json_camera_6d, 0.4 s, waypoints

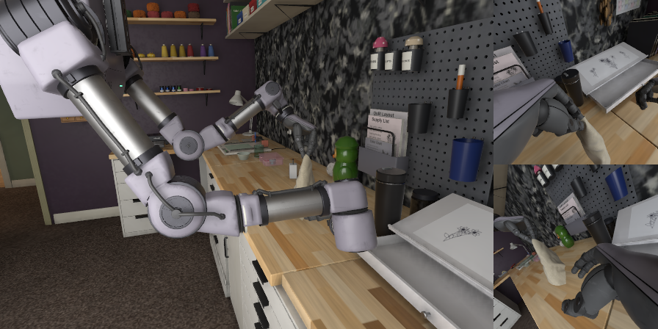R 184 126 773, -50 18 84, 83 -18 53, 50, tips 15 14 125, 23 79 125, 5 80 126, -11 40 66, -27 38 60. L 192 -34 963, 2 99 -12, -100 2 4, 0, tips 14 -40 126, 21 -51 126, 5 -49 125, -12 -41 59, -27 -39 54. Base. Camera 495, -4 -97 -26
{"right": {"position": [0.184, 0.126, 0.773], "rotation": [-0.246, -0.967, 0.064, 0.828, -0.176, 0.533], "gripper": 0.050, "thumb": [0.015, 0.014, 0.125], "index": [0.023, 0.079, 0.125], "middle": [0.005, 0.080, 0.126], "ring": [-0.011, 0.040, 0.066], "little": [-0.027, 0.038, 0.060]}, "left": {"position": [0.192, -0.034, 0.963], "rotation": [-0.045, -0.121, -0.992, -0.999, 0.024, 0.043], "gripper": 0.000, "thumb": [0.014, -0.040, 0.126], "index": [0.021, -0.051, 0.126], "middle": [0.005, -0.049, 0.125], "ring": [-0.012, -0.041, 0.059], "little": [-0.027, -0.039, 0.054]}, "base": [0.000, 0.000, 0.000]}

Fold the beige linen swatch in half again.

{"right": {"position": [0.185, 0.123, 0.774], "rotation": [-0.251, -0.966, 0.065, 0.819, -0.176, 0.546], "gripper": 0.050, "thumb": [0.015, 0.014, 0.125], "index": [0.023, 0.079, 0.125], "middle": [0.005, 0.080, 0.126], "ring": [-0.012, 0.040, 0.066], "little": [-0.027, 0.038, 0.060]}, "left": {"position": [0.190, -0.037, 0.960], "rotation": [-0.157, -0.087, -0.984, -0.987, 0.048, 0.154], "gripper": 0.000, "thumb": [0.016, -0.050, 0.122], "index": [0.020, -0.044, 0.123], "middle": [0.005, -0.046, 0.123], "ring": [-0.011, -0.041, 0.059], "little": [-0.027, -0.039, 0.054]}, "base": [0.000, 0.000, 0.000]}
